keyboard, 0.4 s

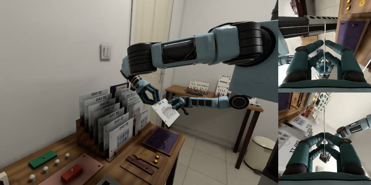R 205 273 712, -63 -11 -77, 51 -80 -30, 0, tips 19 -5 130, 19 5 130, -19 5 130, -19 -6 130. L 102 232 647, 70 58 -41, -50 81 30, 1, tips 19 8 130, 19 -10 131, -19 -10 131, -19 8 130. Base. Camera 454, 2 28 96, 100 -8 0

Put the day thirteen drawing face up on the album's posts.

R> d3 f21 w3 k2 e1 l9 thumb 0 0 1 L> a3 r7 s1 i9 j15 z21 thumb 0 10 1 index 0 -6 0 middle 0 -7 0 ring 0 9 0
